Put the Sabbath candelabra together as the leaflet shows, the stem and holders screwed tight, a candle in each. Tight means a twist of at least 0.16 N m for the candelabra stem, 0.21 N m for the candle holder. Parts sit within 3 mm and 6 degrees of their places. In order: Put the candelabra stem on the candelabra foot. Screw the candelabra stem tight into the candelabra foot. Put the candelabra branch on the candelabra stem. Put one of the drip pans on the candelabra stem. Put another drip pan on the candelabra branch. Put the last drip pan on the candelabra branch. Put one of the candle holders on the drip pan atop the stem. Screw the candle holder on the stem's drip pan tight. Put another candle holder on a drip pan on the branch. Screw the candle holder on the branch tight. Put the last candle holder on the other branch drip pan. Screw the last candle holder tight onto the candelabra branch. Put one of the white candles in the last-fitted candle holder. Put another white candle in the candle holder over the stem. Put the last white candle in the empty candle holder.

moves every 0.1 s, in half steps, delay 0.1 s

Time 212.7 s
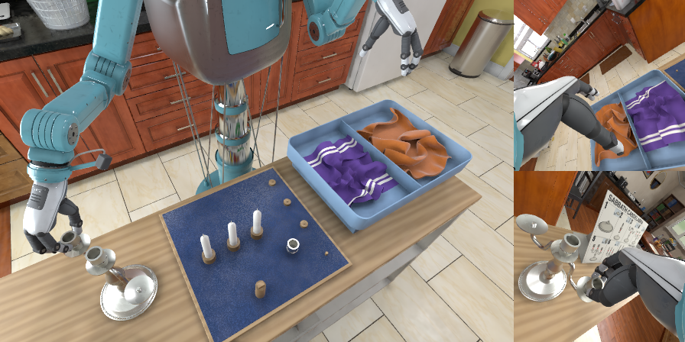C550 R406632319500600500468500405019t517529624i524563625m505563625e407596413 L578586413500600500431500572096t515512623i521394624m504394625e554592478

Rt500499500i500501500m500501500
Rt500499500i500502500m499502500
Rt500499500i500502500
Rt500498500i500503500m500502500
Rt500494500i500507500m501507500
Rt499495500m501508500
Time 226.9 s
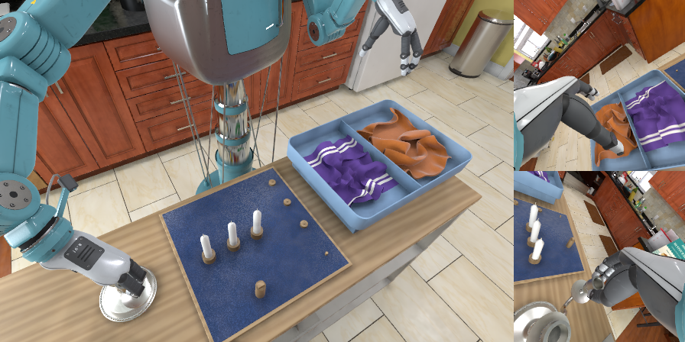C550 R443626294500600500593500463020t515529624i524564625m506563625e403559367 L578585413500600500431500572096t515512623i521394624m504394625e554592477

R500512500
R500512500t502520493i498490497m500490496
R500512500
R500510500
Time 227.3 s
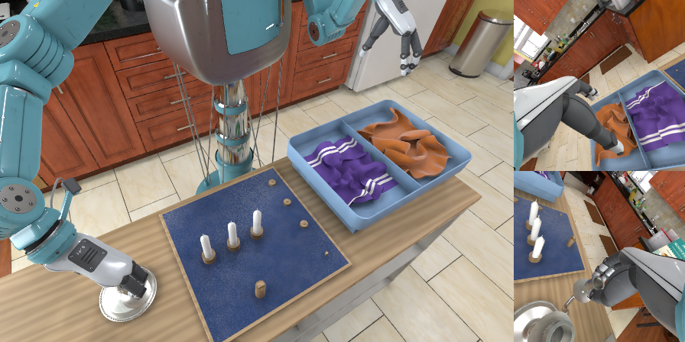C550 R443628294500600499593500463020t515529624i524564625m506563625e404560367 L578585413500600500431500572096t515512623i521394624m504394625e554592477

R500508500
R500508498
R500508498t502521493i498489497m500489496
R500506500
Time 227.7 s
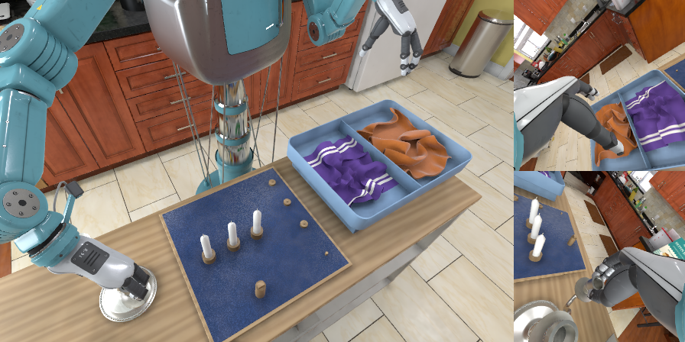C550 R443630294500600499593500463020t515529624i524564625m506563625e405562366 L578585413500600500431500572096t515512623i521394624m504394625e554592477

R500506500
R500508500
R500508500t501519494i498490497m499490496
R500506500t501518495i498491497
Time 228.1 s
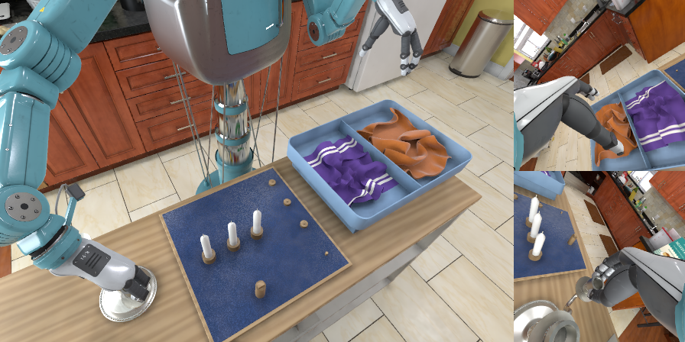C550 R443632294500600499593500463020t515529624i524564625m507564626e407562366 L578585413500600500431500572096t515512623i521394624m504394625e554592478

R500500500t501517495m499491496
hold
Rt502518495
hold
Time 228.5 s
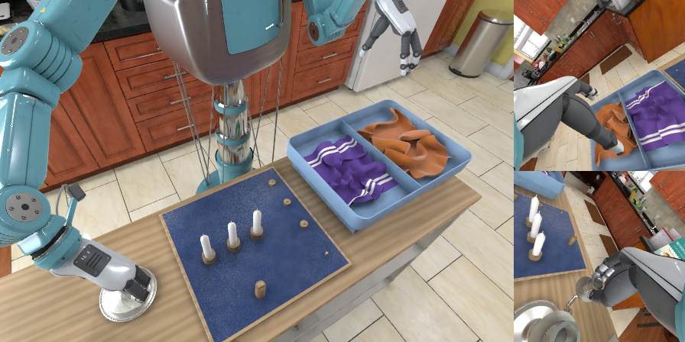C550 R443632294500600499593500463020t515528624i524564625m506563625e407563366 L578585413500600500431500572096t515512623i521394624m504394625e554592478

hold
hold
R498500498500530500500
R498500498500560500500t502522493i498490497m500490496
R500500500500570500500t502524491i498488496m500489495
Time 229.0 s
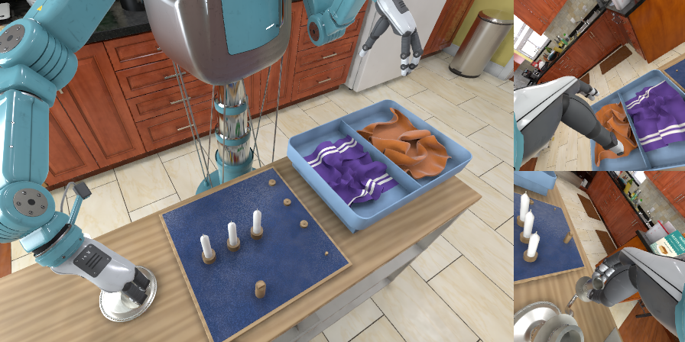C550 R443632294499600500587500450020t515529624i524564625m506563625e404562367 L578585413500600500431500572096t515512623i521394624m504394625e554592478

R500500500500566500500t503527489i498486495m500487494
R500500502500562498500t503530488i498485495m499485494e474476508
R502500502500560498500t503531487i497484494m499484493e485504515
R504500502500566498500e499542524
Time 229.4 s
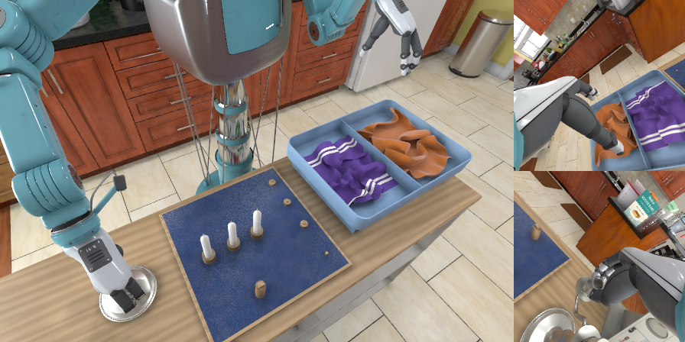C550 R443632294499600500559500419019t515529624i525564625m506563625e396556370 L578585413500600500431500572096t515512623i521394624m504394625e554592478

R502500500500578500500t504529488i497485495m500485493
R500500498500590500500t504528489i498486495e531568520
R500500498498600500500t504527490m500486494
R500500498498604500500t504526490i497487496
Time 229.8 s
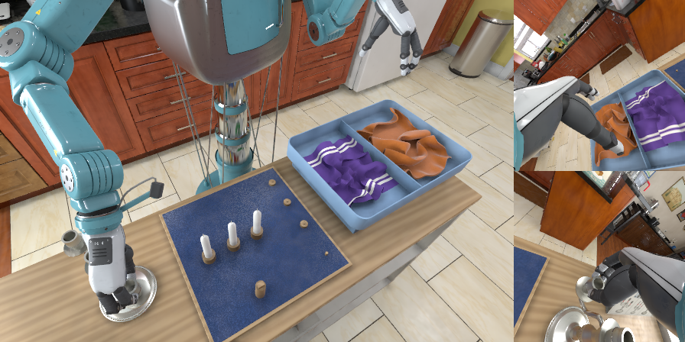C550 R443632294500600500500500400019t514529624i524564625m506563625e398566375 L578586413500600500431500572096t515512623i521394624m504394625e554592478

R500500498500606500500t504525491m500487495
R500500500502606500500t504524491i497488496m500488495
R500500500502608502500i498488496
R500500500502604502500t502516495i499492498m500492497
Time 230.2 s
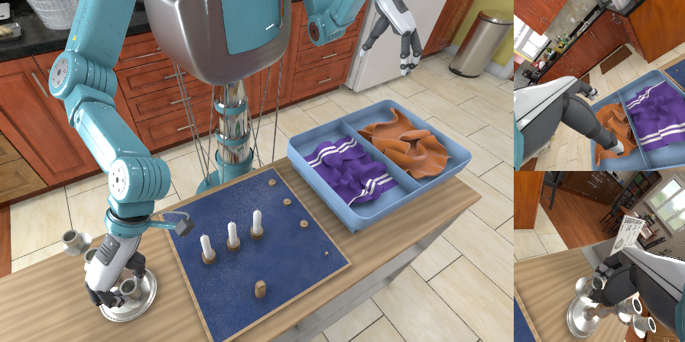C550 R443632294501600500431500428020t515529624i524564625m506563625e415578373 L578585413500600500431500572096t515512623i521394624m504394625e554592477

R500500500500598502500t500504499i500498499m500498499
R502500500500588502500t499500500i500501500m500501500
R502500502502532500500t501500500i500502500m500502500
R502498502502466500500t501500500i499503500m500502500e455514515
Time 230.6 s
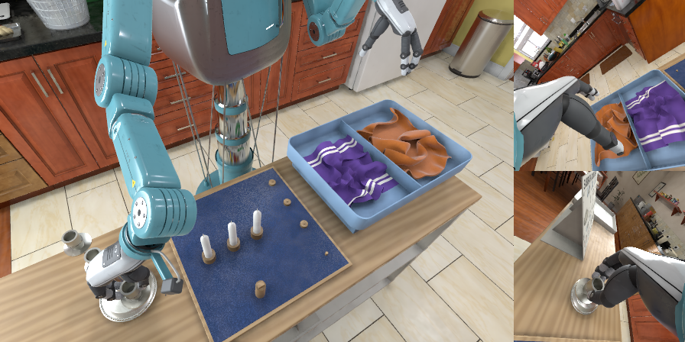C550 R443632293500600500401500485023t513526624i524565625m507564625e439575365 L578585413500600500431500572096t515512623i521394624m504394625e554592477

R500498504500424500500t501498500i499503500m500502500
R500500504500406500500t501494500i500507500m500508500
R502500502502396498500t500493500m500508500
R502500502502390498500t500496500m500505500
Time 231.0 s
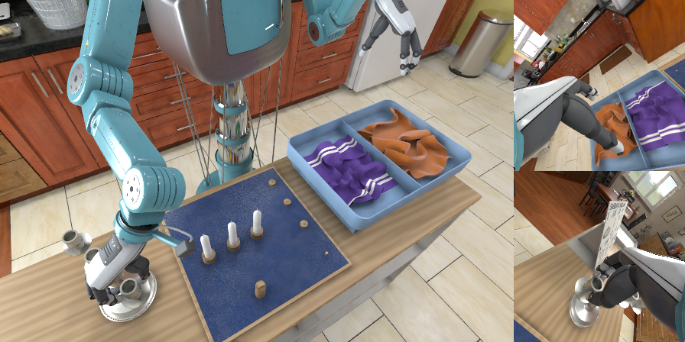C550 R443631294499600500424499435032t515523624i524570625m507570626e424579371 L578585413500600500431500572096t515512623i521394624m504394625e554592477

R500500502500390498500t500499500e389458523
R500500502500390498500
R500500502502394500500
R500500502502406498500
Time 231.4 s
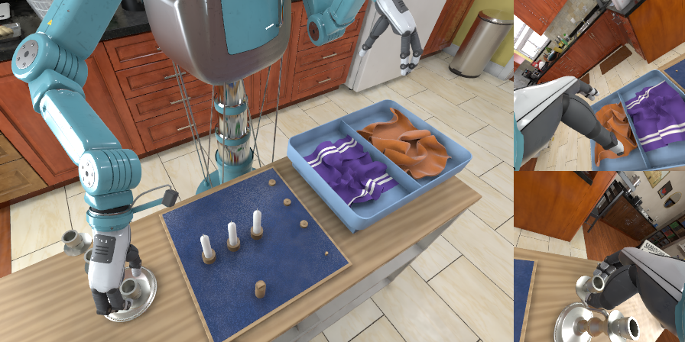C550 R443632294499600500493500400038t515520624i524573625m507573625e402571376 L578585413500600500431500572096t515512623i521394624m504394625e554592477

R500500500502418498500
R500500498500424498500t500505500i500496500m500495500
R498498496500430498500t500511500i500491500m500490500
R496498496500436498500t500504499i500499500m500498499
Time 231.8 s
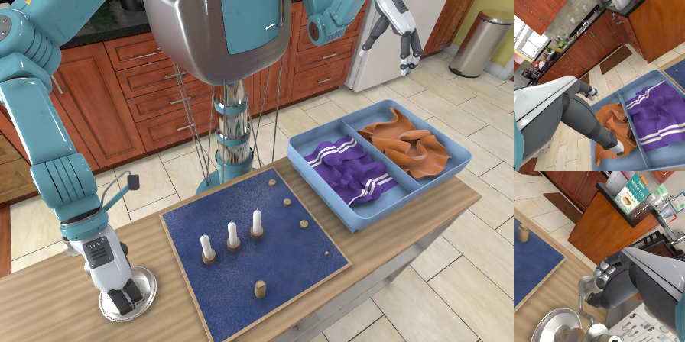C550 R443632295499600501551501414033t515523624i524571625m507571626e395561373 L578585413500600500431500572096t515512623i521394624m504394625e554592477

R498498496500436498500t501514496i499495499m500493497
R500500498500430500500t503525490i498489496m499488493
R500498498500424500500t504534484i498483494m499482492
R502498500498444498500t503532486
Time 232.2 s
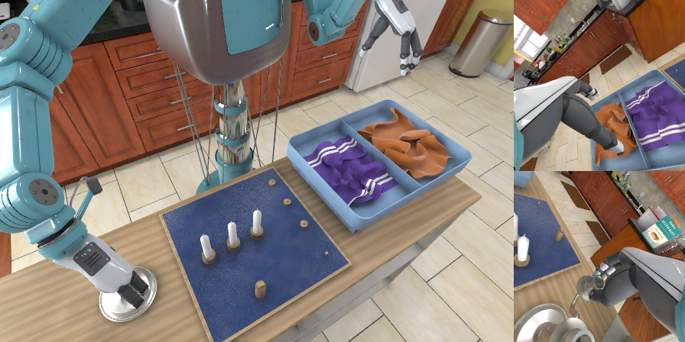C550 R442632294499600501585501447021t516531622i524567624m506567624e401563370 L578585413500600500431500572096t515512623i521394624m504394625e554592477

R502498500498502500500t503533485i498482494m499481493
R500496500500554502500
R500496502500574500500t503534484e437466522
R502498502498572500500e453466515
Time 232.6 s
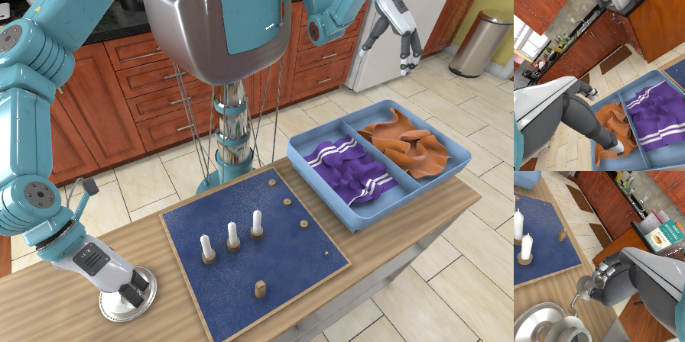C550 R442632294499600501580501440019t515532623i525566624m505566625e402563370 L578585413500600500431500572096t515512623i521394624m504394625e554592477

R504498502498566500500e473490516
R504498502500566498500e489524523
R502498500500574498500
R502498498500582500500e521554521
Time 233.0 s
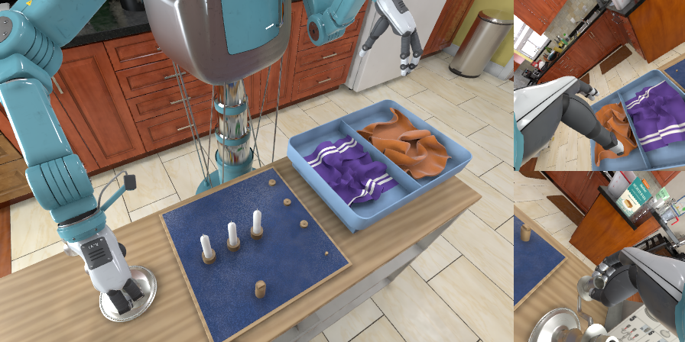C550 R443632295500600501542501409019t513532623i525565624m505566625e395561374 L578586413500600500431500572096t515512623i521394624m504394625e554592478

R502498498498592500500
R500498498498602500500
R500498498500608500500
R500498498500610500500
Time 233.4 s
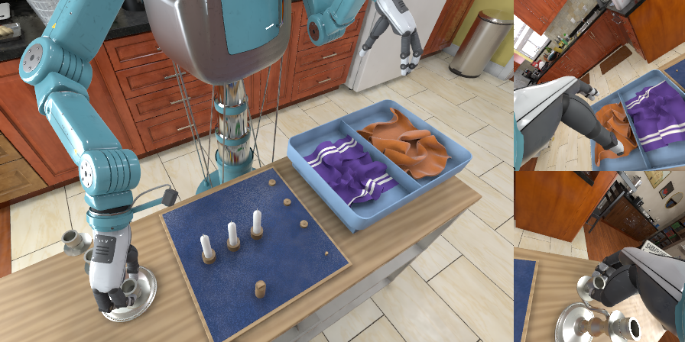C550 R443632294500600500485500401019t513532623i525565624m505566625e403574377 L578585413500600500431500572096t515512623i521394624m504394625e554592477

R498498498500608502500
R498498500500608502500t506530487i497485495m501484493
R498498502500604502500t502515495i498493498m501493497
R498500502500598502500t499500500i499500500m499500500
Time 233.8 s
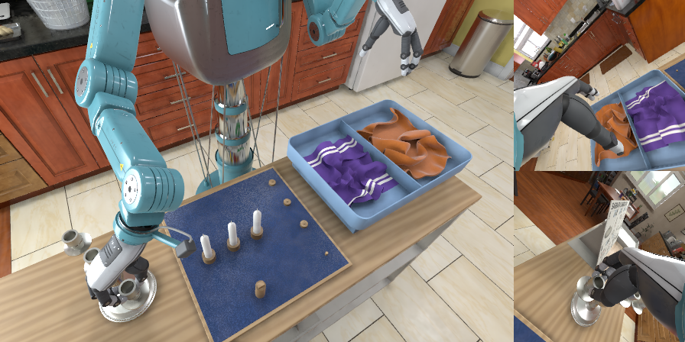C550 R444632294501600500413501450019t515532623i525565624m505566625e426580372 L578585413500600500431500572096t515512623i521394624m504394625e554592477

R498498502500560502500t499499500i500501500m499501500
R498498504500486502500t499499500i500502500m499502500e480504505
R498500502500428500500t499499500i500501500m500503500
R498502504500402500500t499497500i500503500m500504500
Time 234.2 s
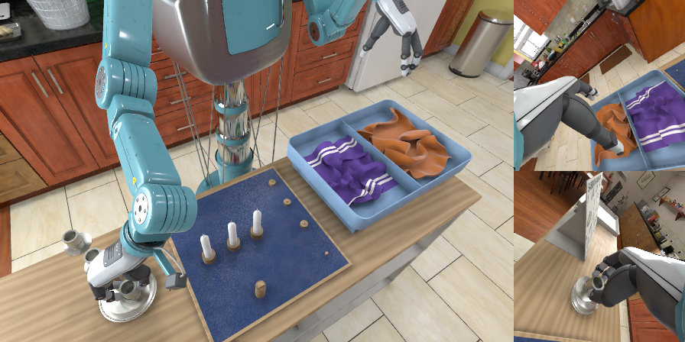C550 R443631294500600500405500469024t514528623i525568625m504567625e438576367 L578586413500600500431500572096t515512623i521394624m504394625e554592478

R498502502500392500500t500492500i499506500m501504500
R500502500500388498500t501492500i499506500m501503500e376486534
R502500500502388498500t501495501
R502498502502388498500i499500501m501501501
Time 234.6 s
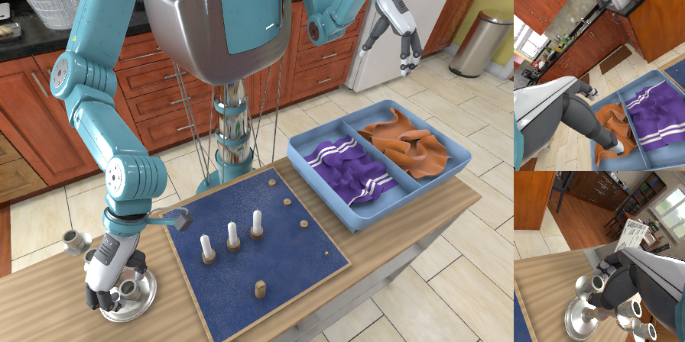C550 R443632294500600500453500412036t514521624i524574625m505572625e414579375 L578586413500600500431500572096t515512623i521394624m504394625e554592478

R502498502500392498500t501500501
R502498502500402498500m501501500
R502500502500412498500i500499500
R502498500500418498500t500506500i500495500m500494500
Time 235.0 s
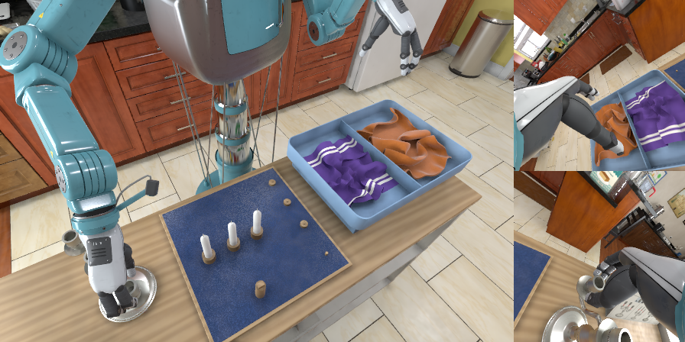C550 R443632294499600501524501403037t515521625i524573626m506573625e398568376 L578585413500600500431500572096t515512623i521394624m504394625e554592478

R500498498500426498500i500494500m500490500
R498496498500432498500t500506500i500494500m500495500
R498498498500432498500t500505500i500494500m500501500
R500500500500426498500t500505500i500494500m500502499
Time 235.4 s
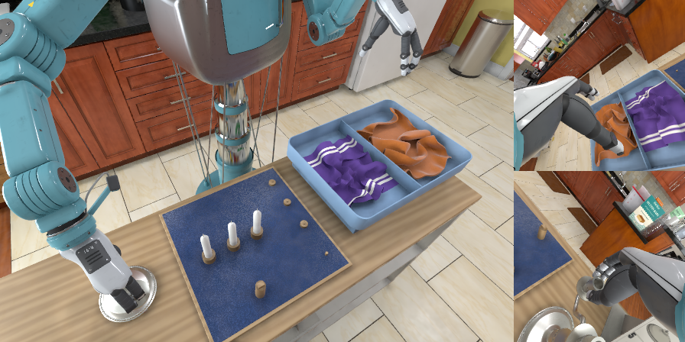C550 R443632294499600501569501428026t515527625i524568626m506568626e397562372 L578585413500600500431500572096t515512623i521394624m504394625e554592478

R500500500500420500500t500505499i500496499m500495499
R502500500498436500500t502520493i498489496m500486496
R502500500498466500500t504533485i497483493m499480492
Rt503536483i497484494m499482492
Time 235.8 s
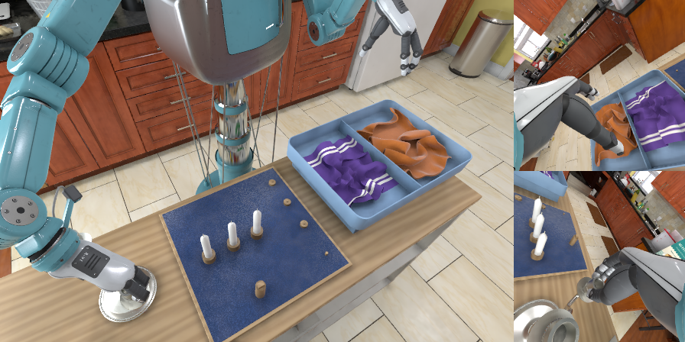C550 R443632294500600500595500468020t516529624i524563625m507565625e409565366 L578585413500600500431500572096t515512623i521394624m504394625e554592478

R500498500t503537483i498483494m499481492
R500498500t501530488i498487496m500484494
R500498500500500500500t500524491i499489497m500487495
Rt499521492i499491497m499488496
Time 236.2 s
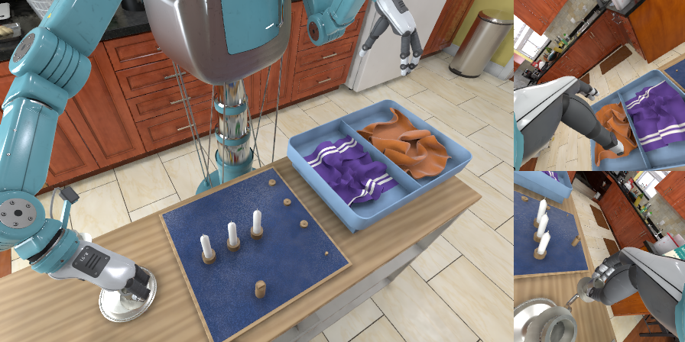C550 R443632294500600500595500470019t517530624i524563625m506565625e411565366 L578585413500600500431500572096t515512623i521394624m504394625e554592478

Rt499518494i499493498m499490497
R500500500500518500500t498514495i499495498m500492497
R498500500500552502500t498513496i499496499
R496500500500574502500t499515496e424482535
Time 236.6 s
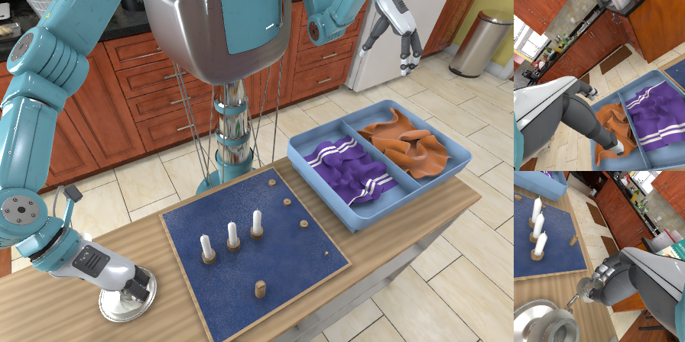C550 R443632294500600500592500461020t516529624i524563625m506566626e409565367 L578585413500600500431500572096t515512623i521394624m504394625e554592478

R498500502500576500500t500519494i499493498m499489496
R500502502500572498500t502525490i498489496m499485494e459482521
R500502502500570498500t502529488i498487495m499482492e482514525
R500502502500574500500t503529488e502550534
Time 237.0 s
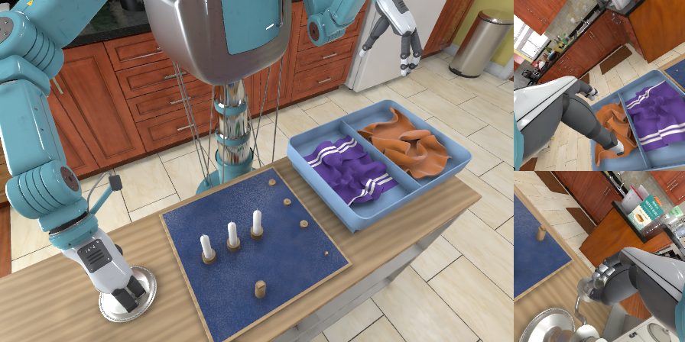C550 R443632294500600500559500419020t515531624i524563625m507567626e397561372 L578585413500600500431500572096t515512623i521394624m504394625e554592478

R498500502500582502500t503531487i498486495m499481492
R496500502500592502500t504530487i498487496
R496500502500600502500t504529488
R496500502500606502500t504527489i497488496m498482493
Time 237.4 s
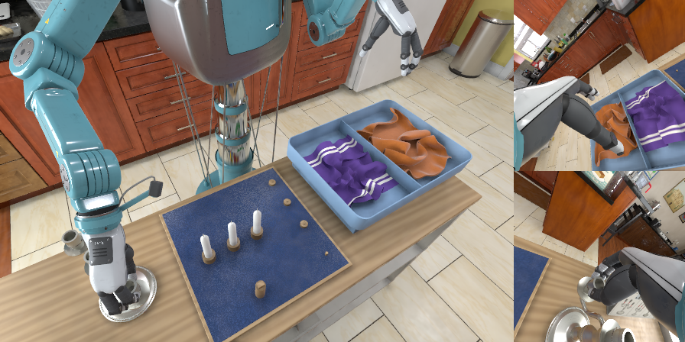C550 R444632294501600500511500401019t514531624i525563625m507567626e399572378 L578586413500600500431500572096t515512623i521394624m504394625e554592477

R496500502500610502500t502525490i497488496m498483493
R498502502502610502500t502524491i497489497m498484494
R498502502502610502500t501523492i498490497m499485494
R498502504502608502500t500514496i499494498m500491497
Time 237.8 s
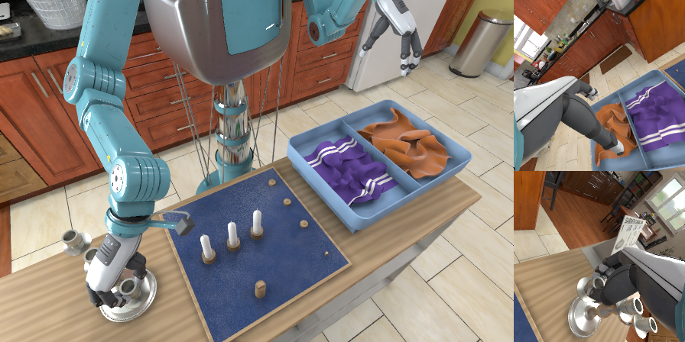C550 R444632294502600499431501428019t517531624i524564625m506566626e418581376 L578585413500600500431500572096t515512623i521394624m504394625e554592477

R498500504502600504500t499503500i500499500m500499500
R498500506502586504500t499500500i500501500m500501500
R500500506502524502500t499500499i500502500m500502500
R500502506502456502500t500499499i500502500m500502500
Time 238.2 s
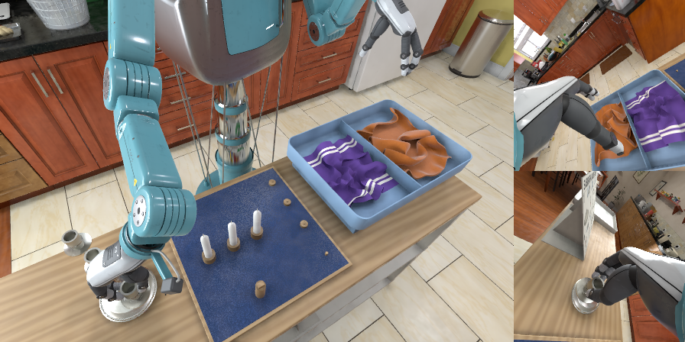C550 R444631293501600499401500484023t516528625i524565626m506568626e441576367 L578585413500600500431500572096t515512623i521394624m504394625e554592477

R496500504502416502500i500502500m500502500
R498500504502400500500t499492500i500507500m500507500e388524543
R500500502502392500500t499492500i499508500m500504500
R500502502500390500500t499494500i499505499
